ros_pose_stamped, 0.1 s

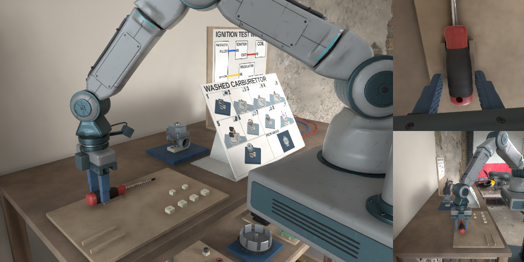R 475 415 33, 0 0 -100, -99 -15 0, 43. Base. Camera -223 633 407, 77 -57 -30, -60 -80 0
pose: {position: {x: 0.4745, y: 0.4147, z: 0.0333}, orientation: {x: -0.757, y: 0.653, z: 0.000, w: 0.002}}
gripper: {position: 0.0430}
base: {forward: 0.0000, left: 0.0000, turn_left: 0.000}

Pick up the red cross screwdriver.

pose: {position: {x: 0.4743, y: 0.4147, z: 0.0324}, orientation: {x: -0.757, y: 0.653, z: 0.000, w: 0.002}}
base: {forward: -0.0001, left: 0.0001, turn_left: 0.000}
